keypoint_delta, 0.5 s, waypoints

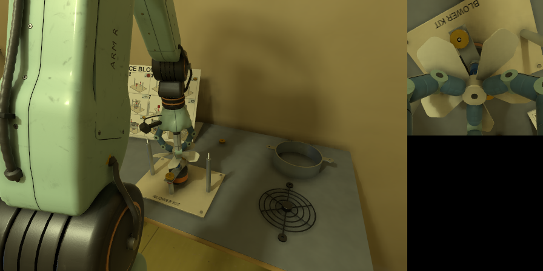R -79 399 549, 0 100 -1, -20 1 98, 21, tips 0 -20 132, 17 8 132, -15 8 132. Base. Camera 526, 0 53 85, 100 0 0

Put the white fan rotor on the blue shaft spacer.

R500513500497499515503499486t500503499i495497498m505497497 B500500500
